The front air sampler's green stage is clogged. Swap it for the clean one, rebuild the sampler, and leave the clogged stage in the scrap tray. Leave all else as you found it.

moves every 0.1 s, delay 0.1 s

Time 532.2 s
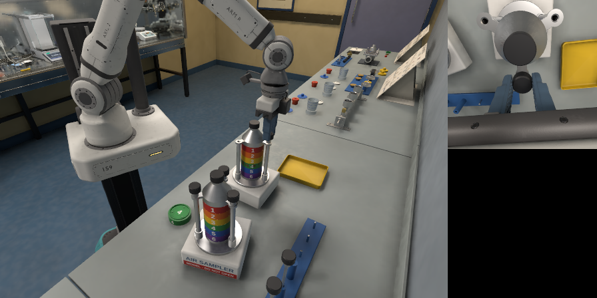C534 R533597409500600500544500590025e458487426

hold
hold
R500500500500505500515
R500499500500512500505
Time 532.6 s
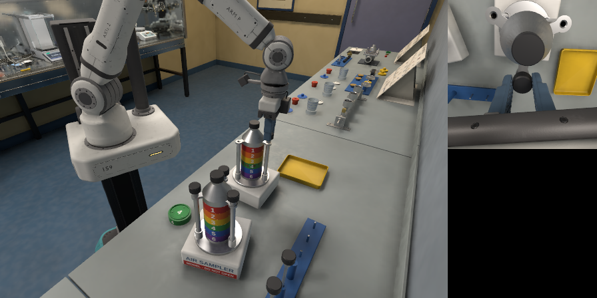C534 R533597409500600500542500591025e458487426

R500496500500531500500
R500492500500550500500
R500491500500561500500
R500492500500564500500
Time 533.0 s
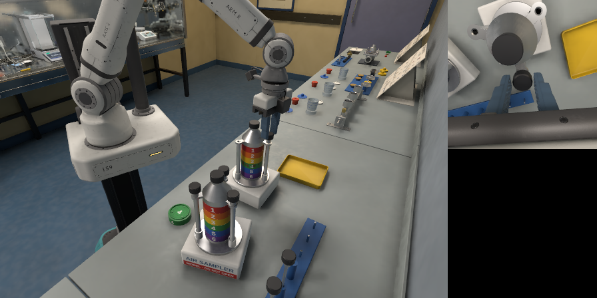C534 R533594409500600500586500551030e457487426

R500496500500564500500
R500498500500564500500
R500500500500564500500
R500500500500564501500
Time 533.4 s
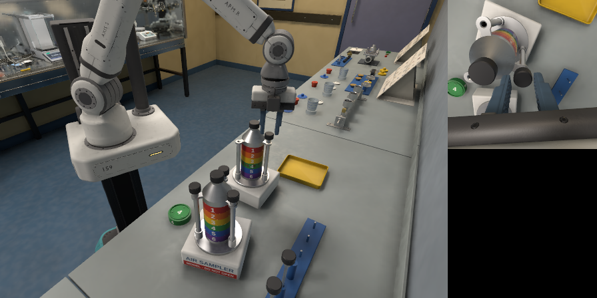C534 R533593409500600500594500465030e456486426

R500500500500564501500
R500500500500564500500
R500500500500564500500
R499500500500564500500
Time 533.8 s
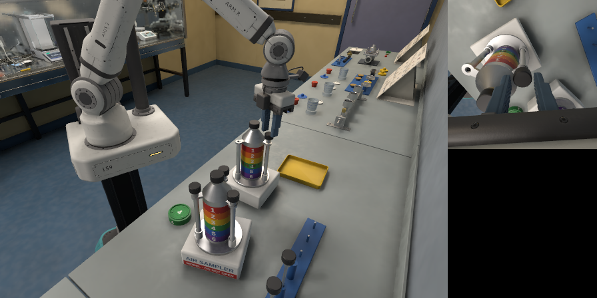C534 R533593409500600500531500405030e456486426

R500500500500564500500
R500500500500564500500
R500499501500564500500
R500499500500564501500
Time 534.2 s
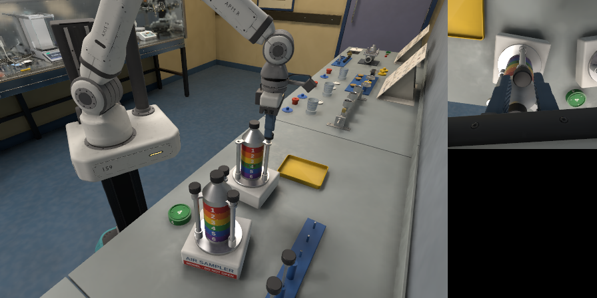C534 R533593409500600500445500416030e456486426

R500500500500564500500
R500500500500564500500
R499500500500564500500
R500499500500564500500
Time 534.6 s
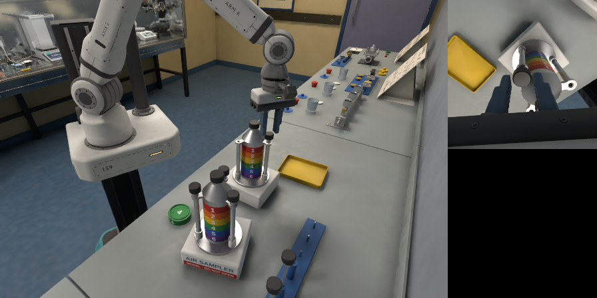C534 R533593409500600500400500490030e456486426

R500500500500564500500
R500500500500564500500
R500503500500564500500
R500506500500564500500
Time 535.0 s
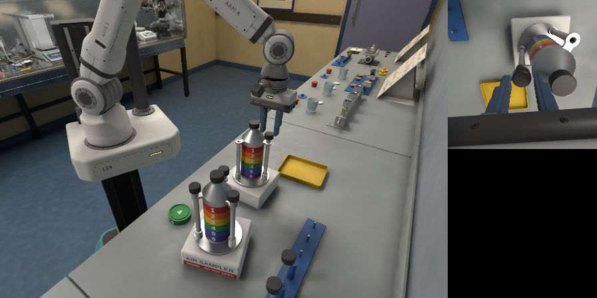C534 R533594409500600500430500572030e456486426

R500508500500564500500
R500508500500560500500
R500506500500539500500
R500502500500516500500
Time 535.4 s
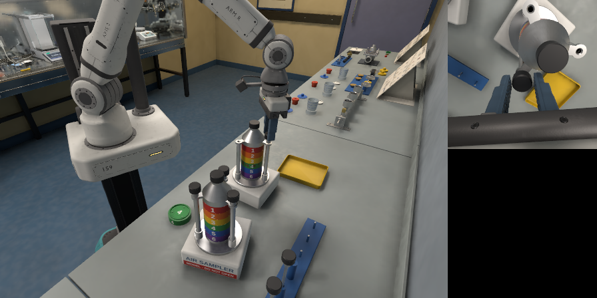C534 R533597409500600500500500600030e458487426

hold
hold
hold
R500500500500496500492
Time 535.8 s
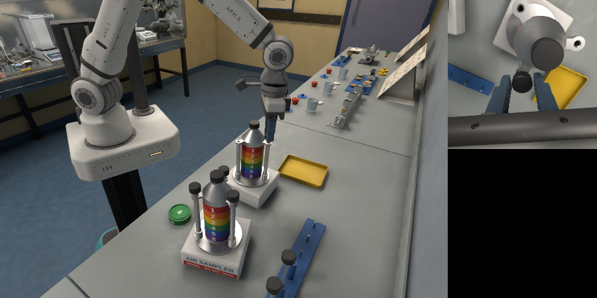C534 R533597409500600500502500600030e458487426

R500500500500489500500
R500500500500469500500
R500500500500450500500
R500500501500439500500
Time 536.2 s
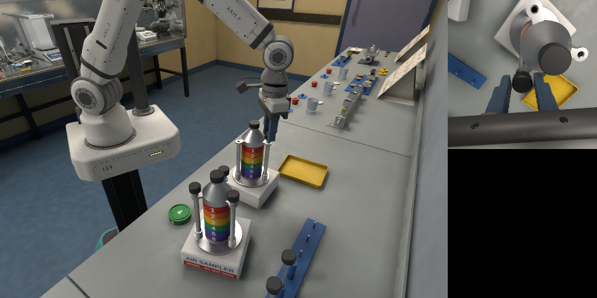C534 R533597408500600500464500593026e458487426

R500500501500436500500
R499500501500436499494
R499500501500436499500
R499500501500436500500
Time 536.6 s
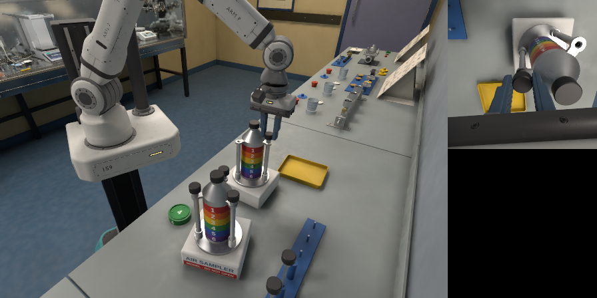C534 R534597408501600500405501531025e457487426

R499499501500436500500
R499499501500436500500
R499499501500436500500
R499499501500436500500
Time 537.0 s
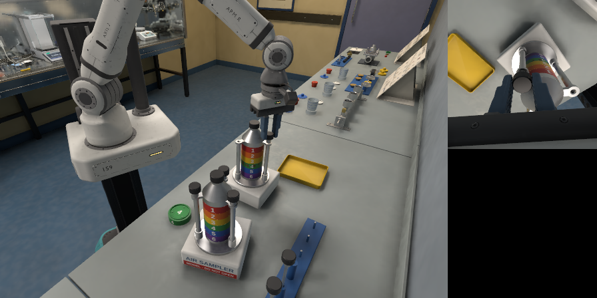C534 R534597408500600500417500445025e457487426

R499500501500436500500
R499499501500436500500
R499499501500436500500
R499499501500436500500
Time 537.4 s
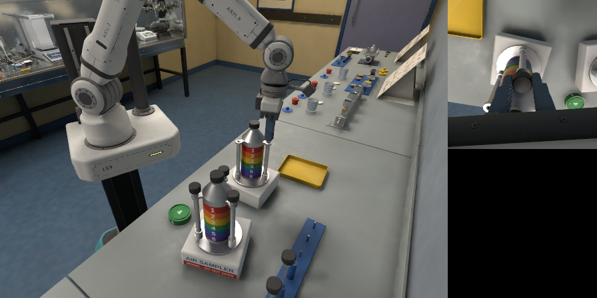C534 R534597408500600500491500400025e458487426

R499499501500436500500
R499499501500436500500
R499500501500436500500
R499500501500436500500
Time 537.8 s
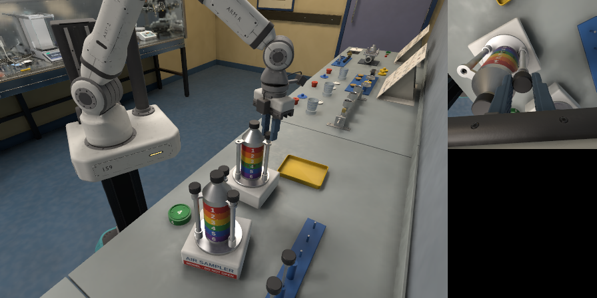C534 R534597409500600500572500430025e458487426

R499499500500436500500
R499499500500436500500
R499499500500436500500
R499499500501436500500
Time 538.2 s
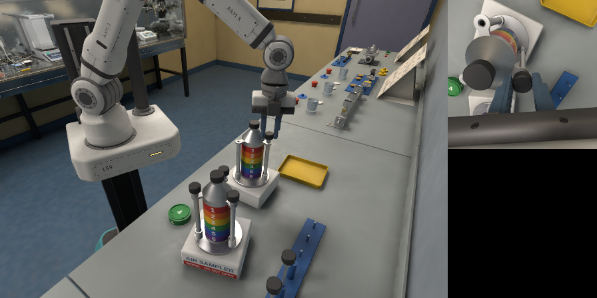C534 R534597409500600500599500512025e458487426

R499499500501436500500
R499499500500436500500
R499500500500440499500
R499500500500460500500
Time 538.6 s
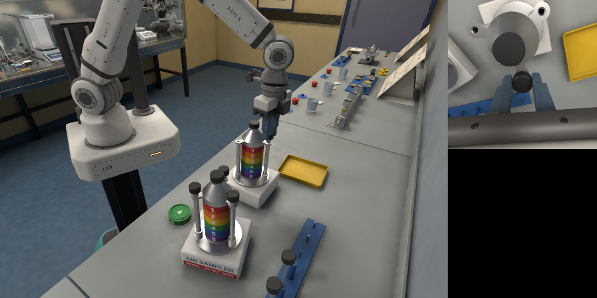C534 R533597408500600500554500584025e458487426

hold
R499500501500497500500
hold
hold
R499500501500504500514
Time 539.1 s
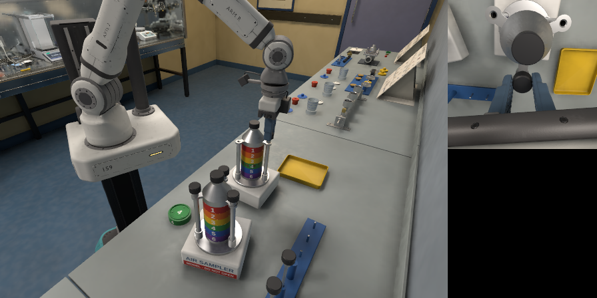C534 R533597408500600500541500591025e457487426

R499499501500512500505
R499496501500531500500
R500492500500551500500
R501491499500562500500
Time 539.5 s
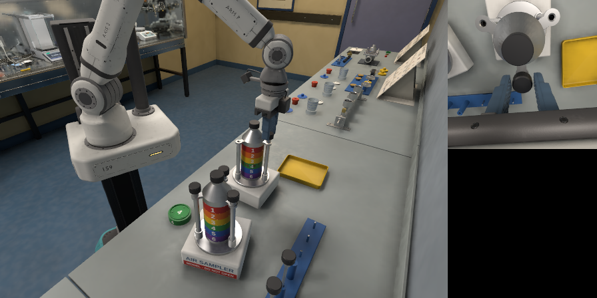C534 R533595409500600500573500569030e457487426

R500492500500564500500
R500495500500564500500
R500498500500564500500
R500500500500564500500
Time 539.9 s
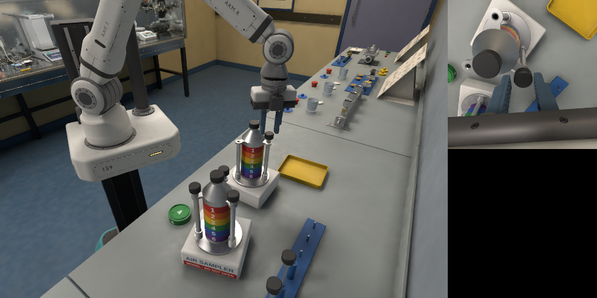C534 R533593409500600500599500486030e456486426

R500500500500564500500
R500500500500564500500
R500500500500564500500
R500500500501564501500
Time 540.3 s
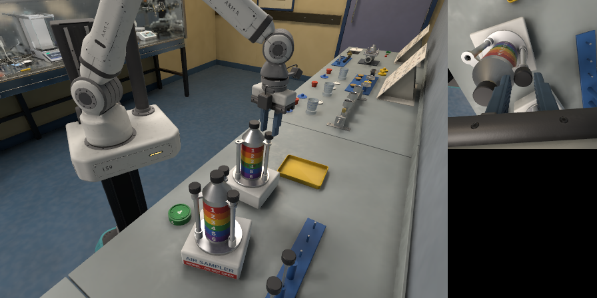C534 R533593409500600499551499414030e456486426

R500500500501564500500
R500500500500564500500
R500500500500564500500
R500499500500564501500
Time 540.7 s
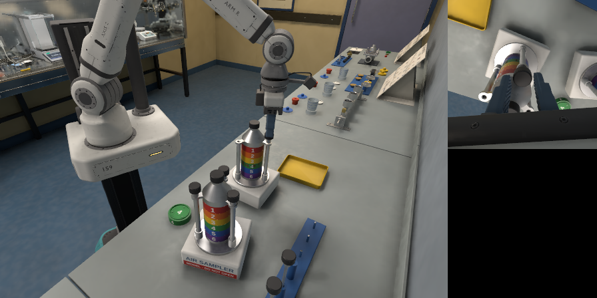C534 R533593409500600500465500406030e456486426

R500500500500564501500
R500500500500564500500
R500500500500564500500
R500499500500564500500
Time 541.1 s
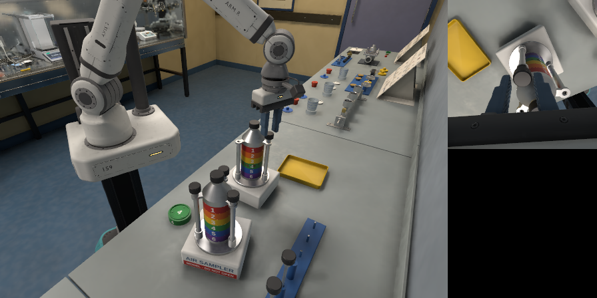C534 R533593409500600500405500469030e456486426

R500500500500564500500
R500500500500564500500
R500500500500564500500
R500502500500564500500
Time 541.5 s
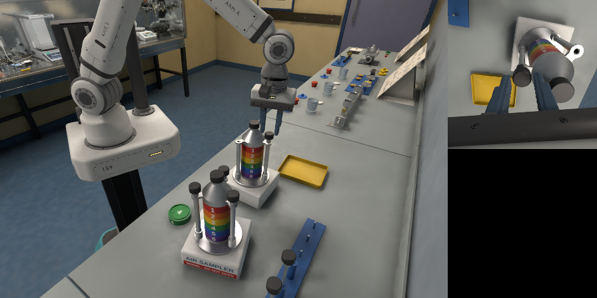C534 R533593409500600500416500555030e456486426

R500506500500563500500
R500508500500564500500
R500509500500560501500
R499506500500539501500
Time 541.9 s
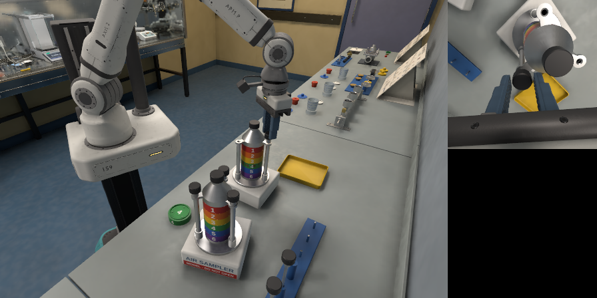C534 R533596409500600500488500599030e457487426

R500502500500516500500
hold
hold
R500500500
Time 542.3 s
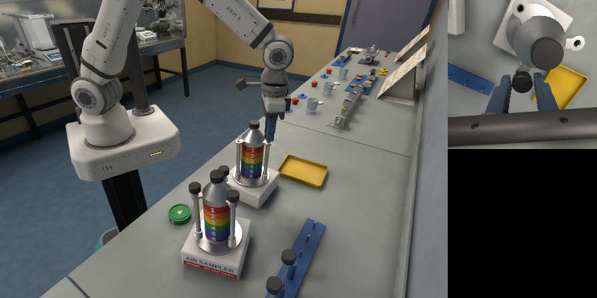C534 R533597409500600500502500600030e458487426

R500500500500498500492
R500500500500494500500
R500500500500480500500
R500500500500459500500
R500500501500443500500
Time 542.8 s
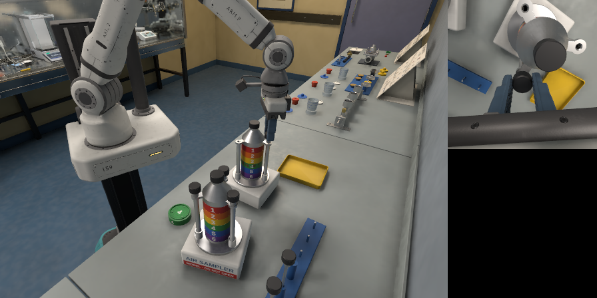C534 R533597408500600500484500599025e458487426

R500500501500437499500
R500500501500436499496
R500500501500436500500
R500500501500436500500
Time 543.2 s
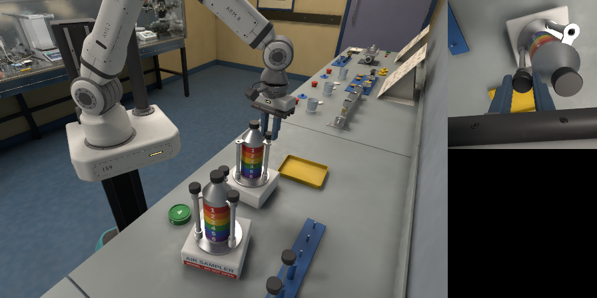C534 R533597408500600500414500551025e458487426

R500500501500436500500
R500500501500436500500
R499500501500435500500
R499500501500435500500
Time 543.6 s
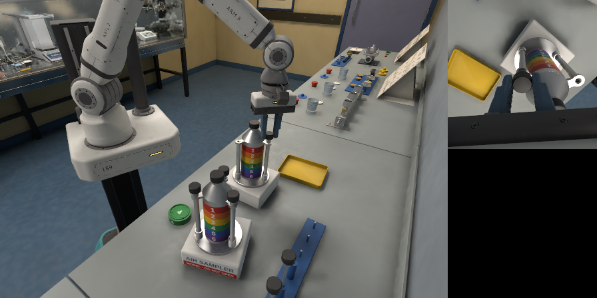C534 R534597408500600500406500465025e458487426

R499500501501436500500
R499500501501436500500
R499499501500436500500
R499500501500436500500
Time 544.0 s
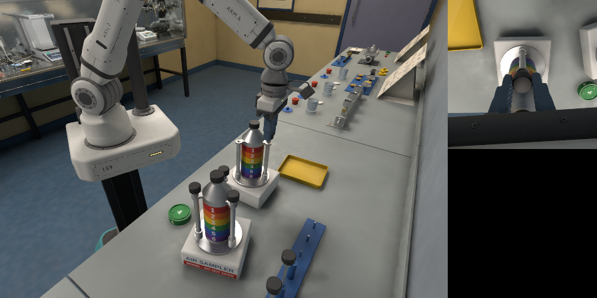C534 R534597408500600500469500405025e458487426

R499500501500436500500
R499500501500436500500
R499500501501436500500
R499500501501436500500
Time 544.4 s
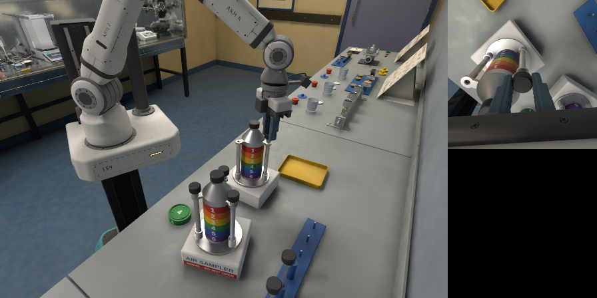C534 R534597408500600500555500416025e458487426

R499500500500436500500
R499500500500436500500
R499500500500436500500
R499500500500436500500
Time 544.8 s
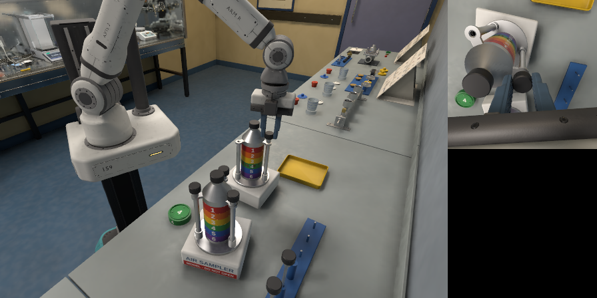C534 R534596409500600500600500490025e458487426

R499500500500436500500
R500500500500436500500
R500500500500436500500
R500500500500449500500
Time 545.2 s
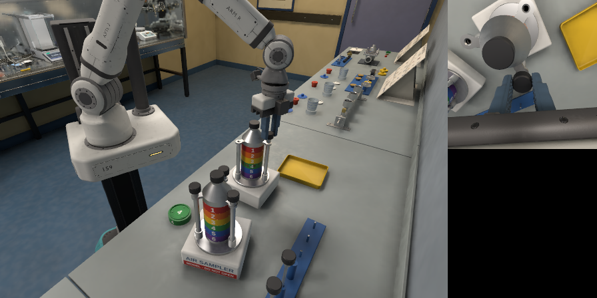C534 R533596408500600500570500572025e458487426

R500500500500473500500
hold
hold
hold
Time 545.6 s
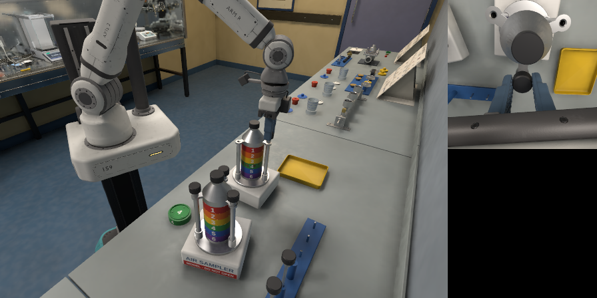C534 R533596408500600499541501591025e458487426

R500500501500504500514
R500499501500511500505
R500496500500529500500
R500492500500547500500
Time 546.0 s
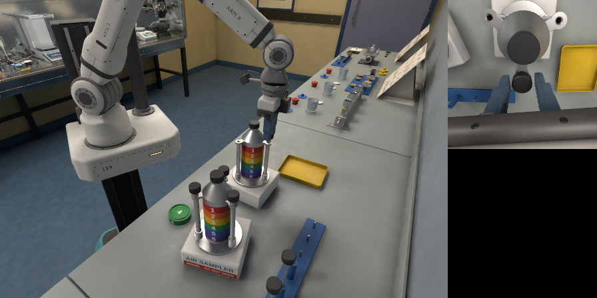C534 R534596409500600499557501582030e457487426

R500491500500558500500
R499492500500560500500
R500495500500560500500
R500498500500560500500
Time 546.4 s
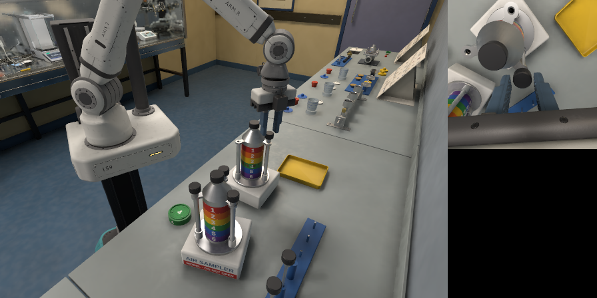C534 R533593409500600500599500515030e456486426

R500500500500560500500
R500501500500560500500
R500500500500560500500
R500500500500560500500
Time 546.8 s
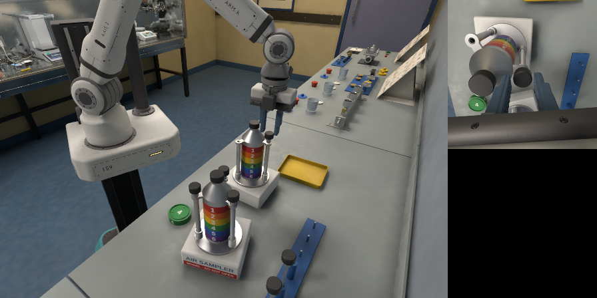C534 R533593409500600500577500436030e456486426

R500500500500560501500
R500500500500561501500
R500500500500561500500
R499500500500560500500
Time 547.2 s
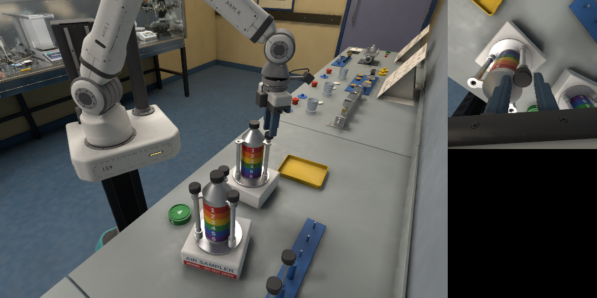C534 R534593409500600500503500400030e456486426

R499499500500560500500
R500499500500560500500
R501500500500560500500
R500500500500560500500
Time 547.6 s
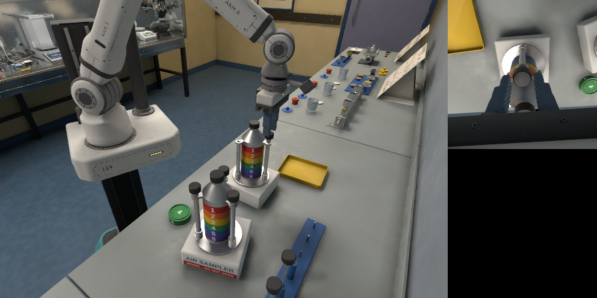C534 R534593409500600500428500431030e456486426

R500500500500560500500
R500500500500560500500
R500502500500560500500
R500505500500560500500
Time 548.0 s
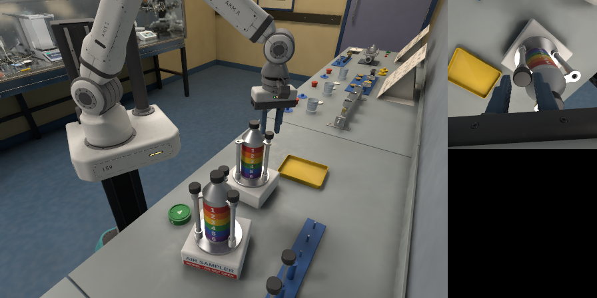C534 R534593409500600500400500508030e456486426

R500508500500560500500
R500509500500556500500
R500506500500537500500
hold
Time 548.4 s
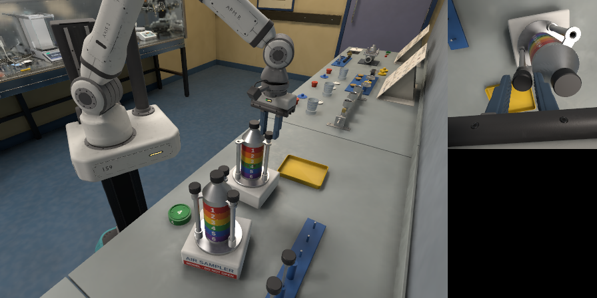C534 R534596408500600500430500572030e458487426

R500500500500503500500
hold
hold
R500499500500496500492
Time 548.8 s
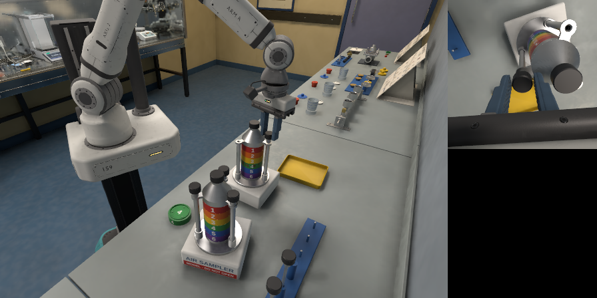C534 R534597408500600500432500574030e458487426

R499499500500489500500
R500499500500470500500
R500499500500452500495
R500499500500442499500
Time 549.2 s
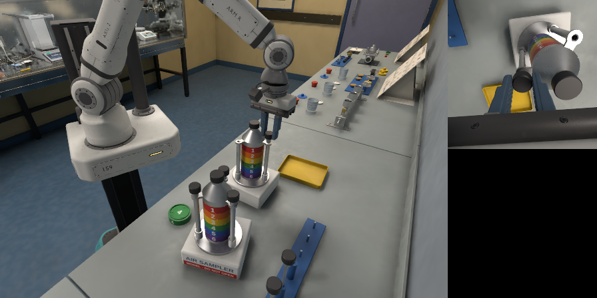C534 R534596409500600500410500543025e458487426

R500499500500440499500
R500499500500440500500
R500499500500440500500
R500499500500440500500
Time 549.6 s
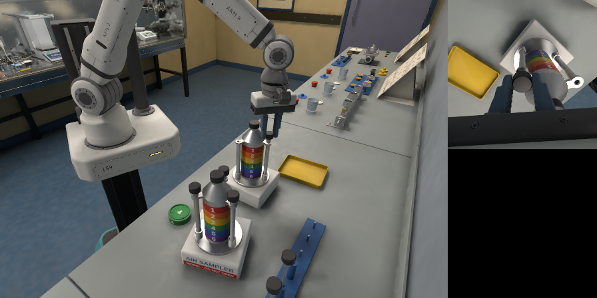C534 R534596409500600500407500462025e458487426

R500499500500440500500
R500499500500440500500
R500498500500440499500
R500498500501440500500
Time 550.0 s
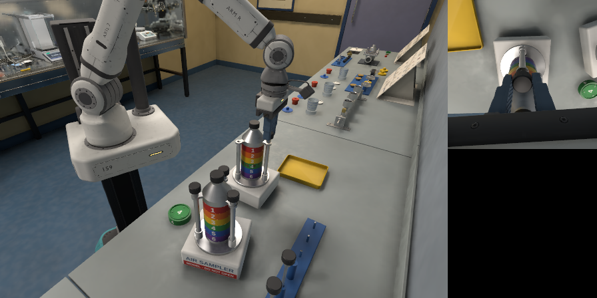C534 R533596408500600500466500406025e457487426

R500498500501440500500
R500498500500439500500
R500498501500439499500
R500498501500440499500
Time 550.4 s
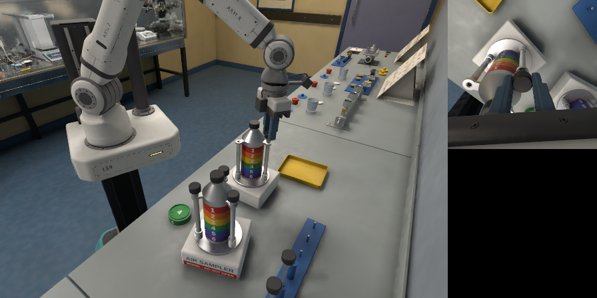C534 R533596408500600500548500412025e458487426

R500498501500440499500
R500498501500440500500
R500498501500440500500
R500499500501440500500
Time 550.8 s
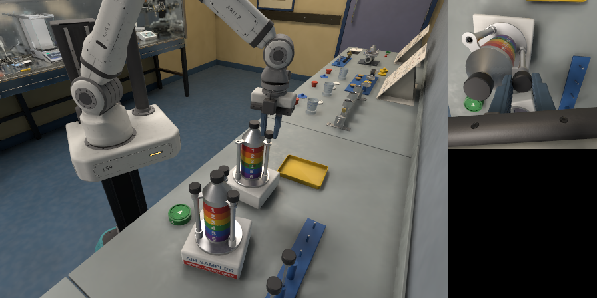C534 R534596409500600499597500477025e457487426

R500499500501440500500
R499499500500440500500
R499499500500440500500
R500500500500440500500
